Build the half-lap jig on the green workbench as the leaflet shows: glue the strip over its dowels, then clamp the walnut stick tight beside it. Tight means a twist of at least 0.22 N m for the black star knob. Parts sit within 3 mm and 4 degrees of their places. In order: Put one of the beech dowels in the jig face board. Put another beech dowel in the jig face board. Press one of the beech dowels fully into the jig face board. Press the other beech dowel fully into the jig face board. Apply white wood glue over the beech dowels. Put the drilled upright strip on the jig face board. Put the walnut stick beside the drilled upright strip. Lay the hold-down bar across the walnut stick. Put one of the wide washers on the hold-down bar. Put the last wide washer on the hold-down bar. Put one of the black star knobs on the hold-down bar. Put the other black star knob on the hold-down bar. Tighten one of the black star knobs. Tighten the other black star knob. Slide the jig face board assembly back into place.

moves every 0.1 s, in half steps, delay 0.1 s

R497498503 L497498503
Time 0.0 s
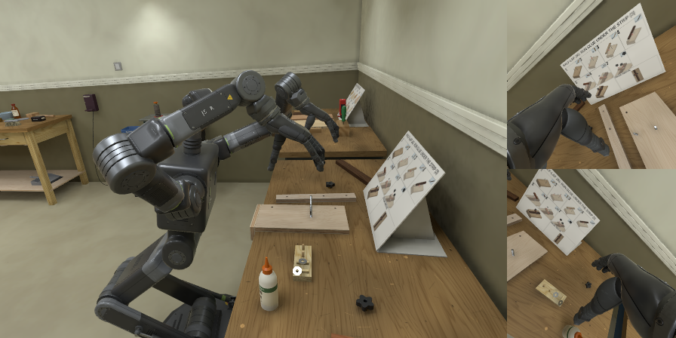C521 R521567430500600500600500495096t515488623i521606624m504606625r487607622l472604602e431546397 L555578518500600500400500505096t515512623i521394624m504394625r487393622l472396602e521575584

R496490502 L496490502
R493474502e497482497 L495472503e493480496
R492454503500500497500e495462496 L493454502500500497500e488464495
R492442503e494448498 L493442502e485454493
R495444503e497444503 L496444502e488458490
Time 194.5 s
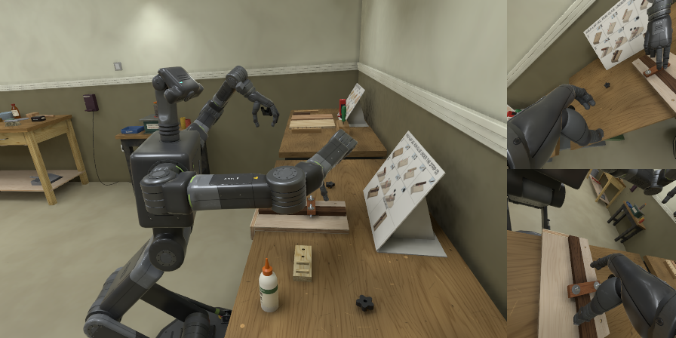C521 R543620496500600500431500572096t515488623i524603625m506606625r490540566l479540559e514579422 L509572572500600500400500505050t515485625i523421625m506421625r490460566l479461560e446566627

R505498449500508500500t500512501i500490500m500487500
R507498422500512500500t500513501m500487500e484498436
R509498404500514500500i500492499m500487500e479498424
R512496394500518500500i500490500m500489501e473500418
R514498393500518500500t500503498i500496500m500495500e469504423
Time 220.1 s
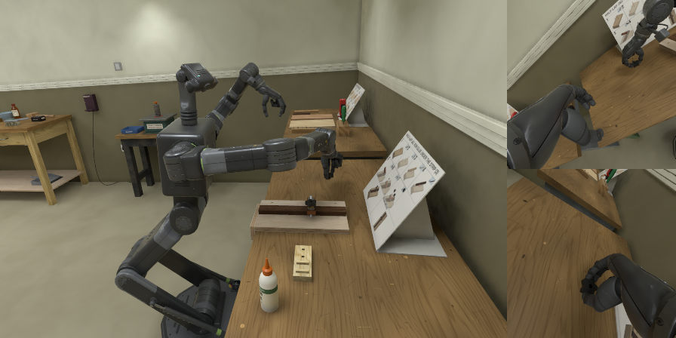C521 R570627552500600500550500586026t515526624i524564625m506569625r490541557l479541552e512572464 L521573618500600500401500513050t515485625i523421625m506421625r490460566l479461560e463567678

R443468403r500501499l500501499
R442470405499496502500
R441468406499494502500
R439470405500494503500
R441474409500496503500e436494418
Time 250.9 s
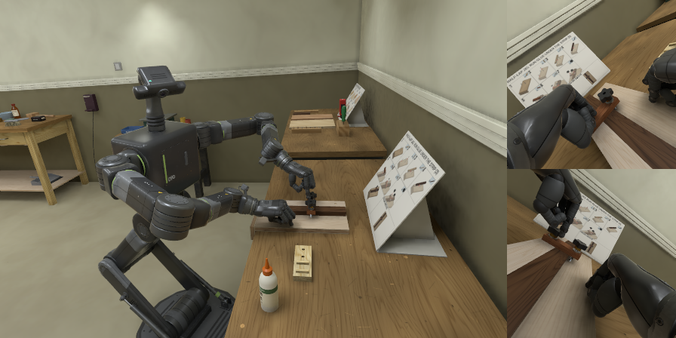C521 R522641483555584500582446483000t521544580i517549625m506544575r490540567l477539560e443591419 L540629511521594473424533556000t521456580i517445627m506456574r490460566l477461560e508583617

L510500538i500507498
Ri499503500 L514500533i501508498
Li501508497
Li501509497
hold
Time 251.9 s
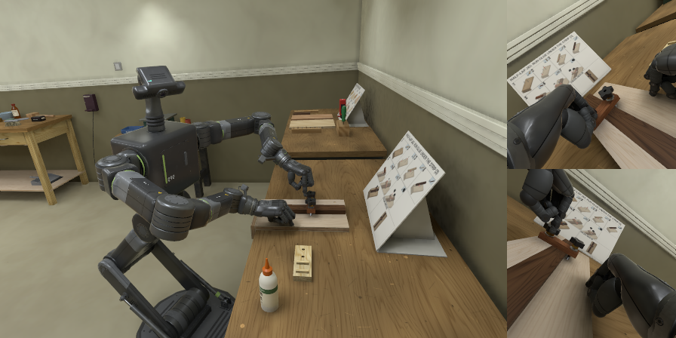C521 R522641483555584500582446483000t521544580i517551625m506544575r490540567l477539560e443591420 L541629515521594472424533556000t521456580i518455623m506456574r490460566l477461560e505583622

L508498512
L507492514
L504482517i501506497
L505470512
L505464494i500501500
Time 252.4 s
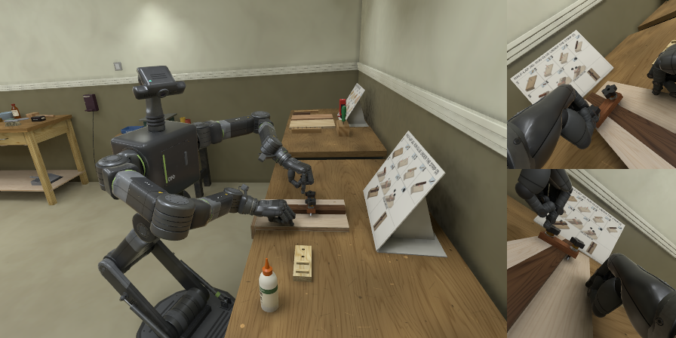C521 R522641483555584499582446483000t521544580i517550625m506544575r490540567l477539560e443591419 L541626518521594473423533555000t521457580i519461621m506456574r490460566l477461560e504582623

L513472464i499496502
L520484438i499495502
L520490428i499496502e539490433
L519492435i499496502
L514498454
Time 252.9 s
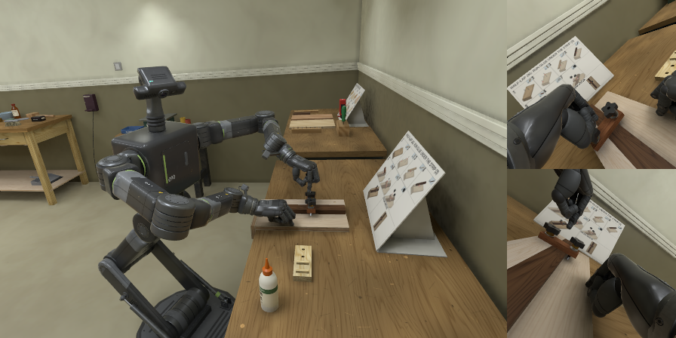C521 R522641483555584500582446483000t521544580i517551625m506544575r490540567l477539560e443591419 L545622505521594474423533555000t521456580i518454624m506456574r490460566l477461560e512580610

L508504470i500498501
L503506487
L501502496
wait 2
Ri499502500
hold
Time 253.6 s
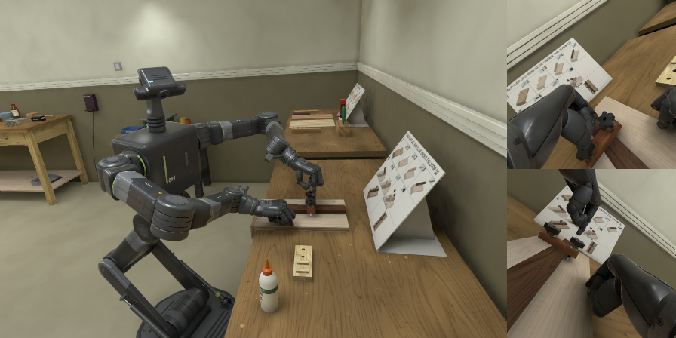C521 R522641483555584499582446483000t521544580i517550625m506544575r490540567l477539560e443591419 L546622501521594473423533555000t521456580i518452625m506456574r490460566l477461560e514580606

hold
L497512500
L496524502
L497528500
L498524499
L497526497
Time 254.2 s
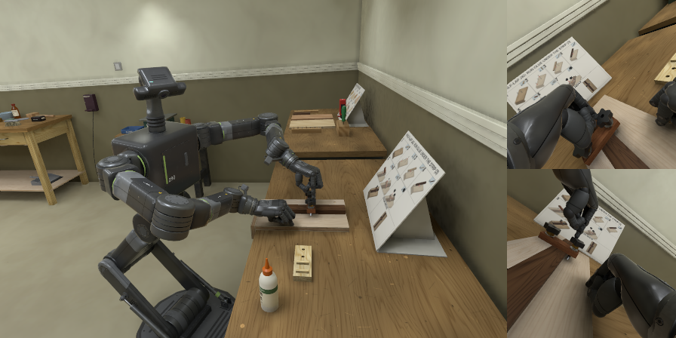C521 R522641483555584499582446483000t521544580i517551625m506544575r490540567l477539560e443591419 L546625501522593472424534555000t521456580i517452625m506456574r490460566l477461560e513582607

L497526495
L502526491i500501500
L505526485
L510526477
Ri500500499 L511526469i499499500
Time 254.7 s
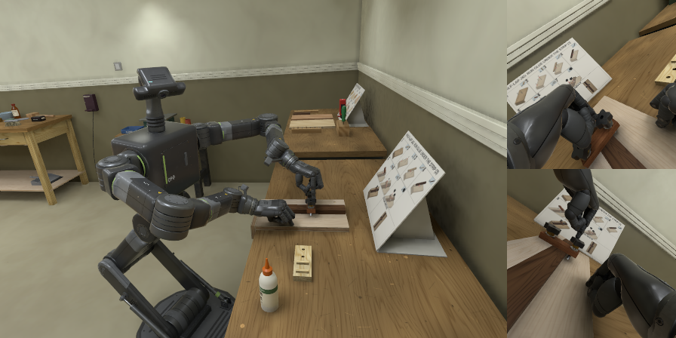C521 R522641483555584499582446483000t521544580i517552626m506544575r490540567l477539560e443591419 L547625499523593472424535555000t521456580i518454624m506456574r490460566l477461560e514583605

L506526466
L499526467i499498501e510502467
L492526469i499497501
Ri500499499 L485526471i499497501
L479522479i498494502
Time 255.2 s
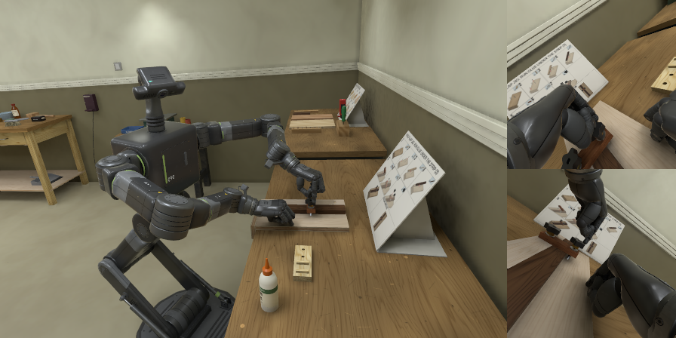C521 R522641483555584499582446483000t521544580i517551625m506544575r490540567l477539560e443591419 L546626493522594473424534555000t521456580i518455623m506456574r490460566l477461560e516582599

L475506486i499496501
L469498499i500498501
L469498508
Ri500501500 L474498517i500501500
L480500523
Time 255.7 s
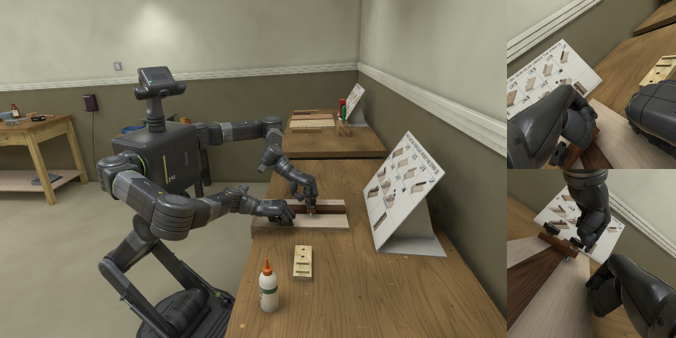C521 R522641483555584499582446483000t521544580i517550625m506544575r490540567l477539560e443591419 L538628492521594473423533555000t521456580i517451625m506456574r490460566l477461560e516584598

Ri500502500 L489500528
L498500527
Ri499502500 L506500526
L514500523e492492525
L523500520
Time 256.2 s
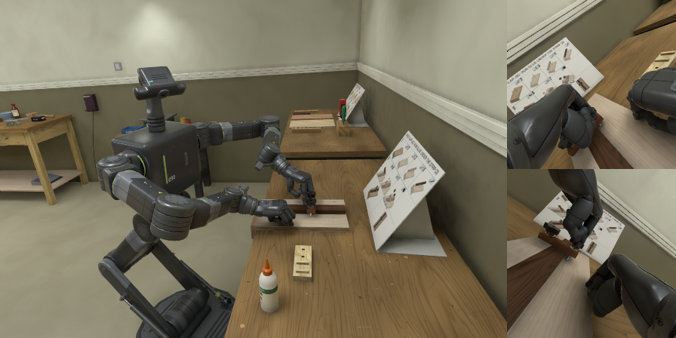C521 R522641483555584500582446483000t521544580i517551625m506544575r490540567l477539560e443591419 L538628499521594473424533555000t521456580i518454624m506456574r490460566l477461560e514584605

L531500516
L537500506
L539500497i499494502
L537500485
L534500473i498488505
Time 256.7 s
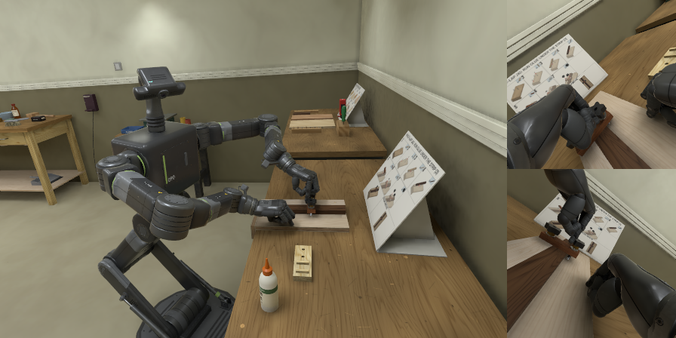C521 R522641483555584499582446483000t521544580i517552626m506544575r490540567l477539560e443591419 L545629501521594474423533555000t521457581i520465618m506456574r490460566l477461560e514583606

L521500463i497485507
L514500454i496480509
Ri500500499 L499500449i496481508
L487500457i498489503
L478498473i498490502e507496474
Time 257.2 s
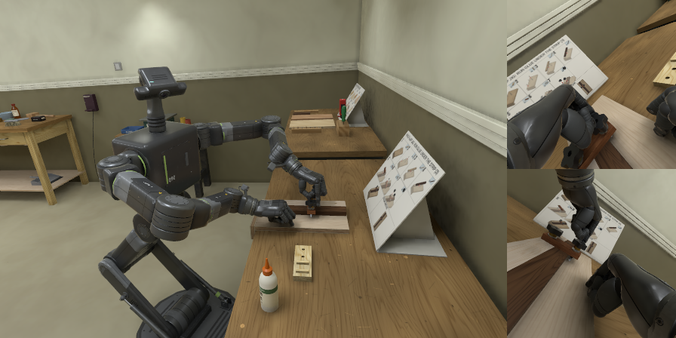C521 R522641483555584500582446483000t521544580i517550625m506544575r490540567l477539560e443591419 L547629492521594473423533555000t521456580i516446626m506456574r490460566l477461560e516584598

L475498483i500503499
L471498491i501506498
L469498497i501507498
L471498506
L474498515i500499500
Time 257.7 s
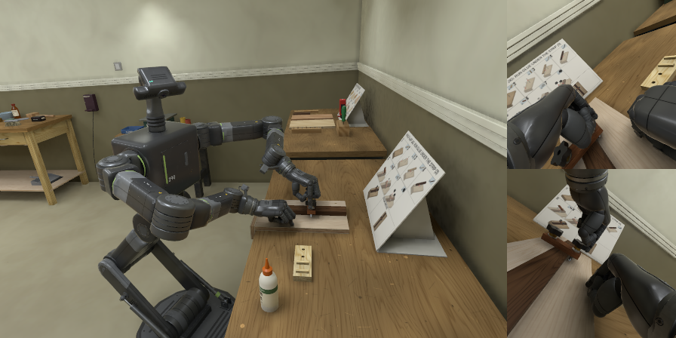C521 R522641483555584499582446483000t521544580i517550625m506544575r490540567l477539560e443591419 L541628490521594473423533555000t521456580i517452625m506456574r490460566l477461560e517584596

L481500525
L488500532
L500502534
L511502533i499497501
L520502528i499494502
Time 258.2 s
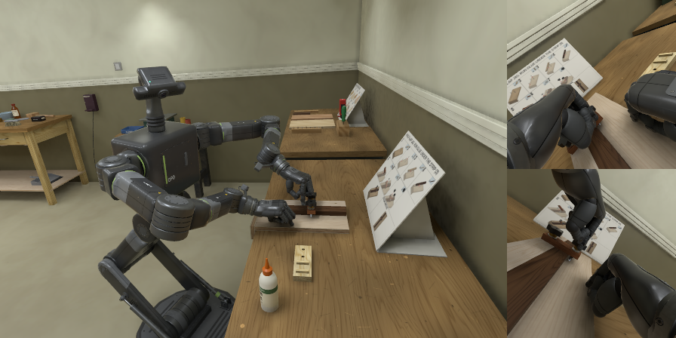C521 R522641483555584499582446483000t521544580i517551625m506544575r490540567l477539560e443591419 L537628498521594473424533555000t521457580i518456623m506456574r490460566l477461560e514584604

L527502521e492492522
L531502513i499496501
L534500503i499495502
L535500493
L532500485
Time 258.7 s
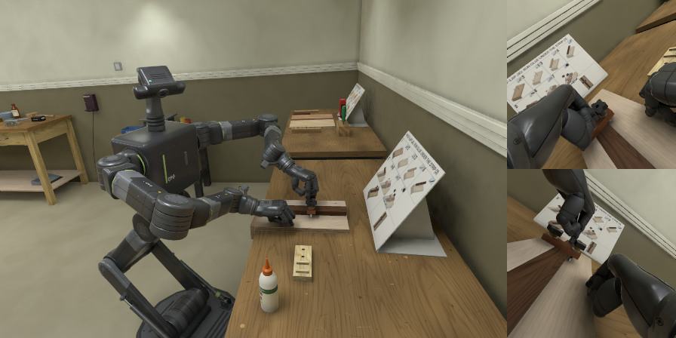C521 R522641483555584499582446483000t521544580i517551625m506544575r490540567l477539560e443591419 L544629502521594474423533555000t521457581i518457623m506456574r490460566l477461560e513583607

L524500473i499493502
L516500466i498493502
L504498461i499493502
L494498461i498492502
L486498464
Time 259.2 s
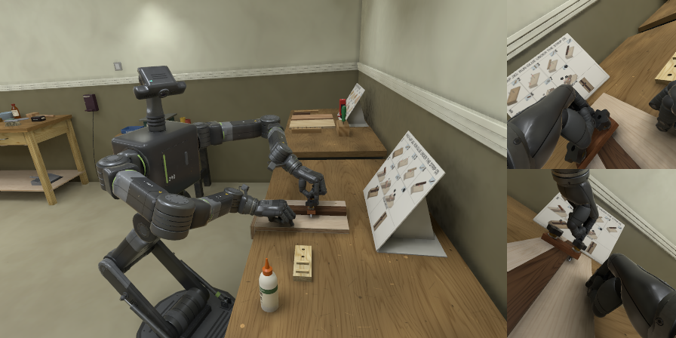C521 R522641483555584499582446483000t521544580i517550625m506544575r490540567l477539560e443591419 L548629495521594474423533555000t521456580i517451625m506456574r490460566l477461560e516584600

L478498470e509496474
L473498479i499496501
L469498487
L469498497i500499500
L469500508
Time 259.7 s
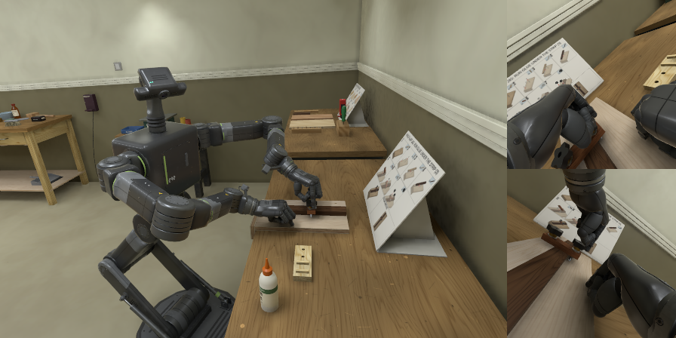C521 R522641483555584499582446483000t521544580i517550625m506544575r490540567l477539560e443591419 L541629491521594473423533555000t521456580i516448626m506456574r490460566l477461560e517584596

L476498519i500503499
L483498522i500502500
L489500528i500501500
L497500531
L508498531i500502499
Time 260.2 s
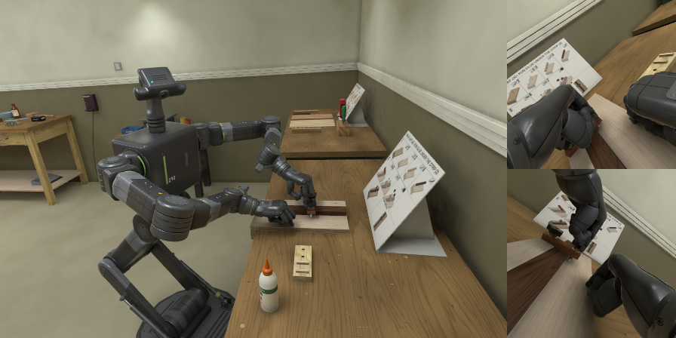C521 R522641483555584499582446483000t521544580i517551625m506544575r490540567l477539560e443591419 L537629497521594473423533555000t521456580i517451625m506456574r490460566l477461560e515584602

L517498526
L524500518i500501500
L531500513i500497501
L533500505e499492504
L532500496i499495502e501490496
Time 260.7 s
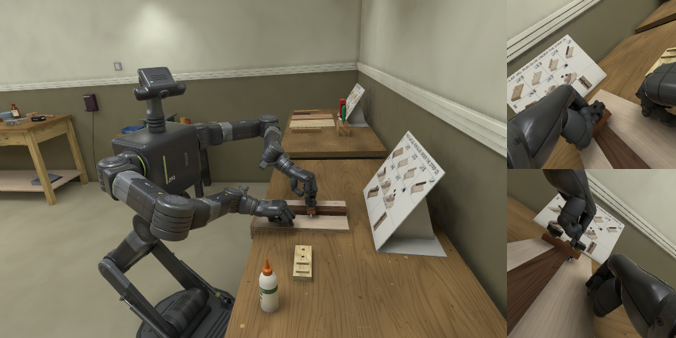C521 R522641483555584499582446483000t521544580i517551625m506544575r490540567l477539560e443591419 L543629501521594473423533555000t521456580i519458622m506456574r490460566l477461560e513584607

L532498485i498493503
L525498474i498491504
L515498465
L504498461i499493502
L495498464
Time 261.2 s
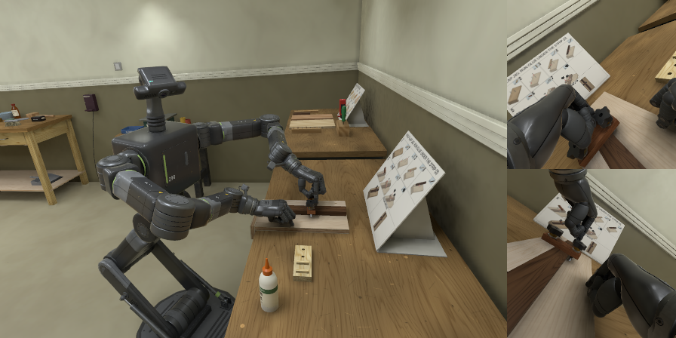C521 R522641483555584499582446483000t521544580i517551625m506544575r490540567l477539560e443591419 L548629496521594474423533555000t521456580i517452625m506456574r490460566l477461560e515583601

L486500470
L487498481
L491498489i499497501
L497498495
Li500499500
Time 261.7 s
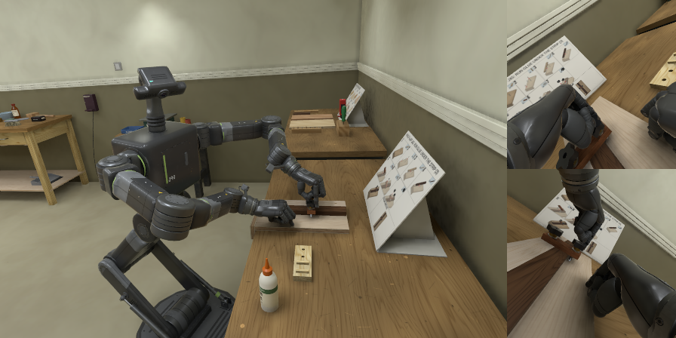C521 R522641483555584499582446483000t521544580i517551625m506544575r490540567l477539560e443591419 L546629492521594473423533555000t521456580i517448626m506456574r490460566l477461560e516584598

Li500502500
Li500503499
hold
Li500502499
Ri500501500 Li500502499
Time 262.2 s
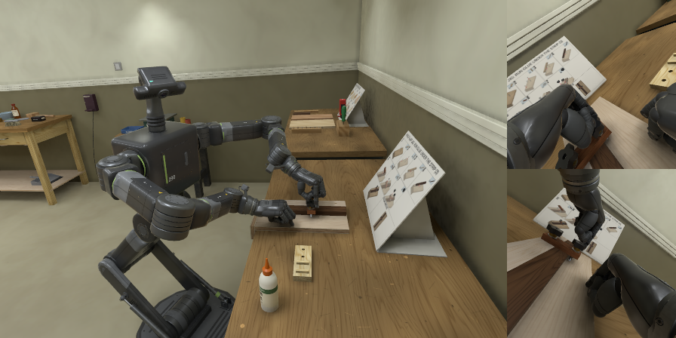C521 R522641483555584499582446483000t521544580i517550625m506544575r490540567l477539560e443591419 L547629492521594473423533555000t521456580i517451625m506456574r490460566l477461560e516584598

L491498498
L481498494i500501500
L472498492i500500501
L469498497i500501500
L469498502
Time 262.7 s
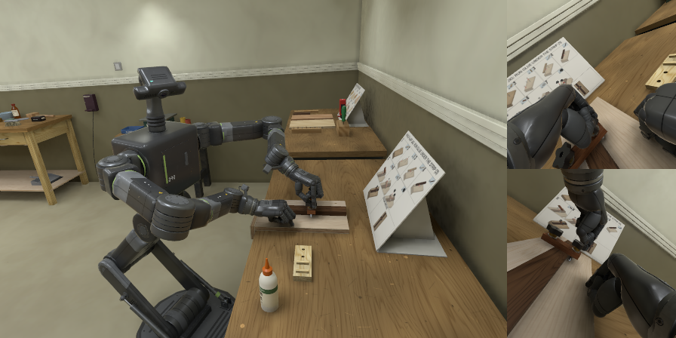C521 R522641483555584499582446483000t521544580i517550625m506544575r490540567l477539560e443591419 L543629491521594473423533555000t521456580i517450625m506456574r490460566l477461560e517584597

Ri499502500 L472498508i500503499
L477500514
L480500523i501504499e494494522
L489500528
L498498530i501504499
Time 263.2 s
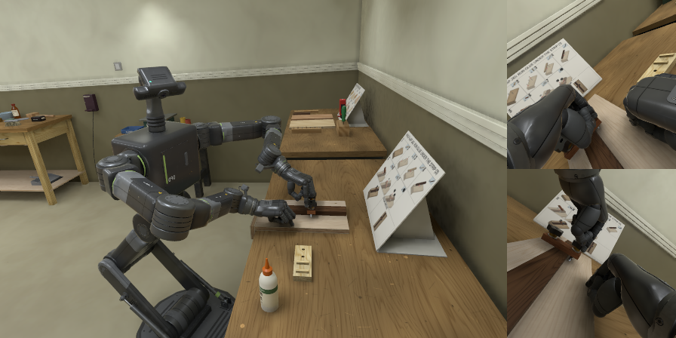C521 R522641483555584499582446483000t521544580i517551625m506544575r490540567l477539560e443591419 L537629495521594473423533555000t521456580i517450625m506456574r490460566l477461560e515584601

L506498529i501505498
L515500526
L520500520
Ri500501500 L525498514i499500500
L530498505
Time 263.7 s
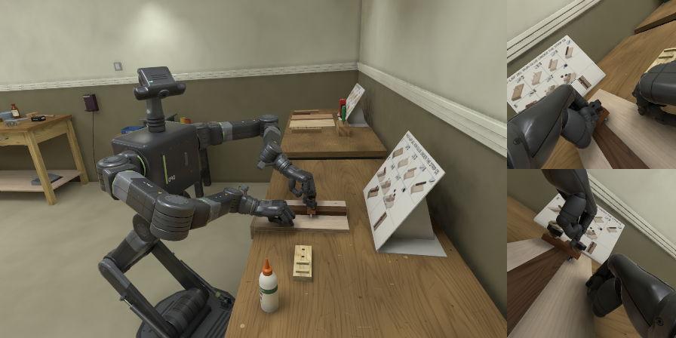C521 R522641483555584499582446483000t521544580i517551625m506544575r490540567l477539560e443591419 L540629502521594473423533555000t521456580i518458622m506456574r490460566l477461560e513584607

L534500498i499497501
Ri500500499 L530500486i499494502
L525500477i498492504
L518500468i498489505
L508500460i498490504e513496466
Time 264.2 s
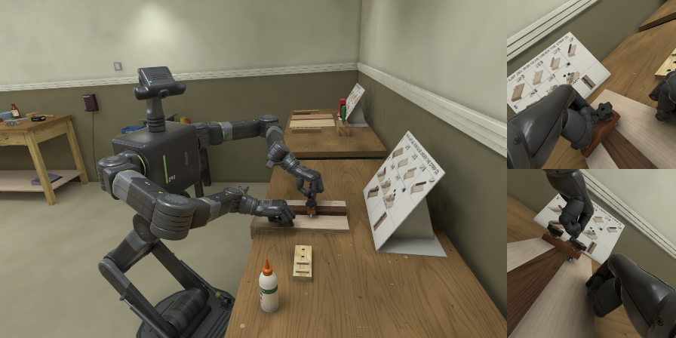C521 R522641483555584499582446483000t521544580i517551625m506544575r490540567l477539560e443591419 L548629500521594473423533555000t521456580i518456623m506456574r490460566l477461560e514584605

L500500460i498494502e510494467
L492500464
L484498470i499496501
L478500476i499500500
L473498482i500502499
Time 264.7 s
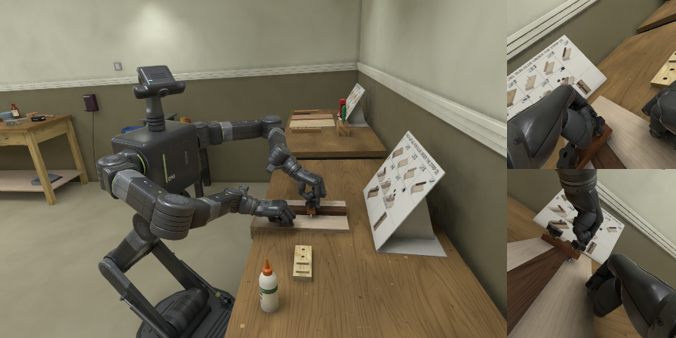C521 R522641483555584499582446483000t521544580i517550625m506544575r490540567l477539560e443591419 L546629492521594473423533555000t521456580i516447626m506456574r490460566l477461560e516584597

L471498494
L469498502i500503499
L471498509i500502500
L476500516i500500501
Ri499501500 L482500521i500502499
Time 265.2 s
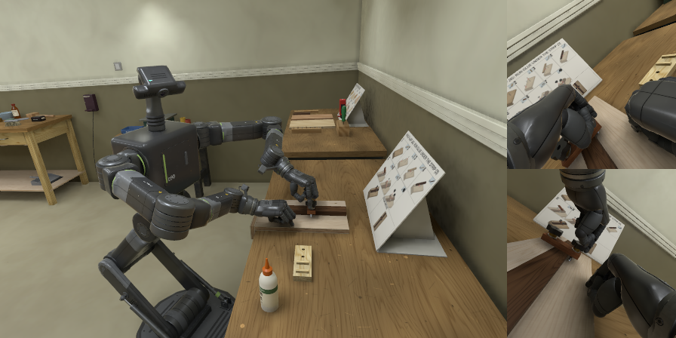C521 R522641483555584499582446483000t521544580i517550625m506544575r490540567l477539560e443591419 L539629493521594473423533555000t521456580i516447626m506456574r490460566l477461560e516585598

L488500526i501504499
L496500529i501506498
L507500532i501507498e492492530
L516500530
Ri500501500 L525500527i500506498
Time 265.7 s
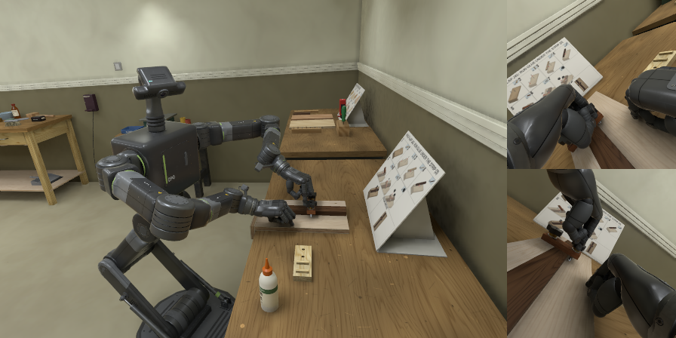C521 R522641483555584500582446483000t521544580i517551625m506544575r490540567l477539560e443591419 L537630498521594473424533556000t521456580i518452624m506456574r490460566l477461560e515584603

L531496522i500504499
L525498511
L516498503i500498501
Li500499500
Li500498501
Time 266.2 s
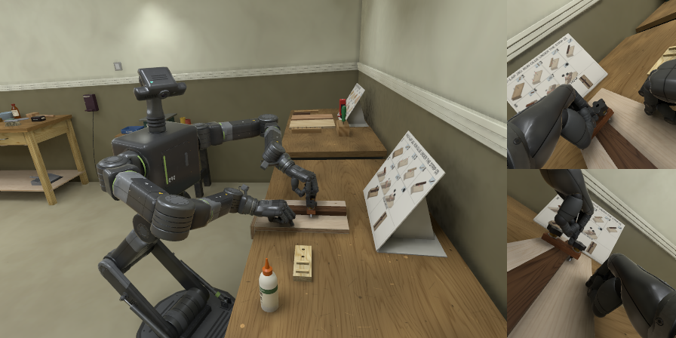C521 R522641483555584499582446483000t521544580i517551625m506544575r490540567l477539560e443591419 L542630502521594473423533555000t521457580i518456623m506456574r490460566l477461560e513584608

hold
hold
Ri500500499 L499488502i499498501
L499478504502500501500i499498501
L501472496508500507500
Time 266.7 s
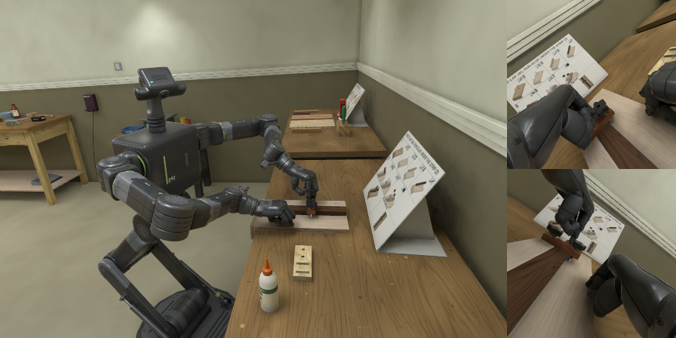C521 R522641483555584499582446483000t521544580i517551625m506544575r490540567l477539560e443591419 L542627503521594474423532555000t521456580i517454624m506456574r490460566l477461560e513583608

L503472484516500512500i500498501
L504476471524500518500
L505486467529500522500
L506490466529502522500e516458427
L506490468525498519500
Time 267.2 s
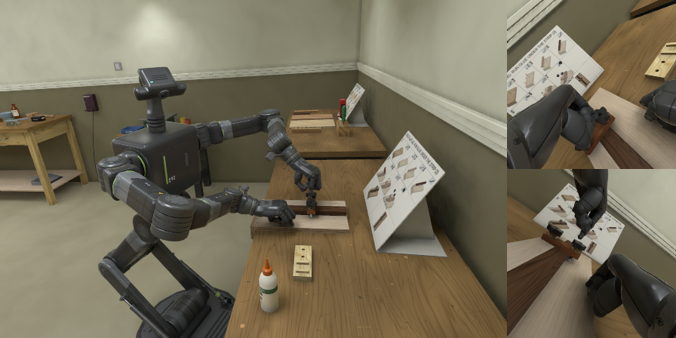C521 R522641483555584499582446483000t521544580i517551625m506544575r490540567l477539560e443591419 L543623497506600493420509560000t521456580i518453624m506456574r490460566l477461560e517574595

L501492480515476513500
L498498493506452505500
L500496497500440500500
L500496497500442500500e502486452
L498498499500462500500
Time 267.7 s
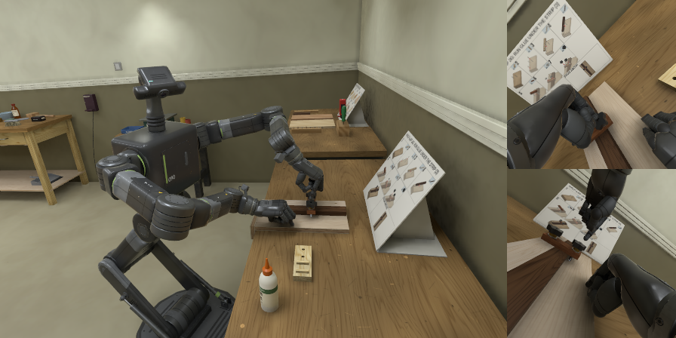C521 R522641483555584499582446483000t521544580i517550625m506544575r490540567l477539560e443591419 L543622495500600500403500526000t521456580i518453624m506456574r490460566l477461560e518569581

hold
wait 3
Ri499501500
hold
hold
L497500500
